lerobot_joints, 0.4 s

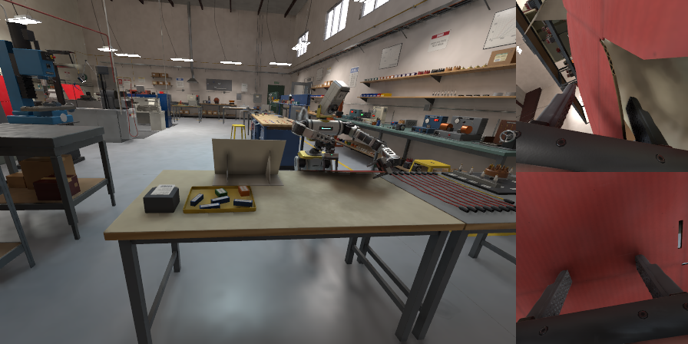R joints 94 17 -111 123 63 -78 111, 353 -23 6, 35 1 -94, 2 -100 0, 87. L joints 65 34 -67 53 144 -52 150, 638 120 88, 34 -90 -26, 45 40 -80, 70. Torso joints 326. Base. Camera 1845 -714 485, -94 9 -32, 8 100 5
{"right_j1.pos": 94.4, "right_j2.pos": 16.9, "right_j3.pos": -110.5, "right_j4.pos": 123.1, "right_j5.pos": 62.8, "right_j6.pos": -77.9, "right_j7.pos": 110.8, "right_grip.pos": 80, "left_j1.pos": 64.9, "left_j2.pos": 33.7, "left_j3.pos": -67.0, "left_j4.pos": 53.4, "left_j5.pos": 144.1, "left_j6.pos": -52.4, "left_j7.pos": 150.3, "left_grip.pos": 63, "t1.pos": 326.2, "forward.pos": 0.0, "left.pos": 0.0, "turn_left.pos": 0.0}

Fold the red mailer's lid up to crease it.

{"right_j1.pos": 94.3, "right_j2.pos": 17.1, "right_j3.pos": -110.7, "right_j4.pos": 122.9, "right_j5.pos": 62.9, "right_j6.pos": -77.7, "right_j7.pos": 110.5, "right_grip.pos": 80, "left_j1.pos": 64.8, "left_j2.pos": 33.6, "left_j3.pos": -66.8, "left_j4.pos": 53.6, "left_j5.pos": 143.9, "left_j6.pos": -52.0, "left_j7.pos": 150.1, "left_grip.pos": 18, "t1.pos": 326.0, "forward.pos": 0.0, "left.pos": 0.0, "turn_left.pos": 0.0}
